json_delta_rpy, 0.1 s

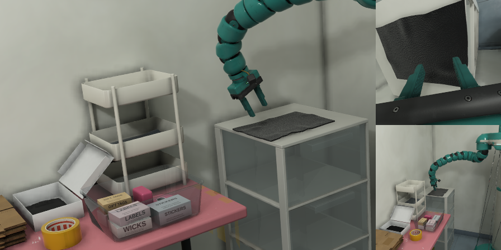R 493 -576 194, -34 -23 -91, 60 69 -40, 52. Camera 213 1314 679, 26 -93 -26, -97 -24 -10

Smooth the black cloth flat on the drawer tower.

{"arm": {"position": {"x": -6.0, "y": -6.1, "z": -9.1}, "rotation": {"roll": -2.7, "pitch": 0.0, "yaw": 0.0}}}
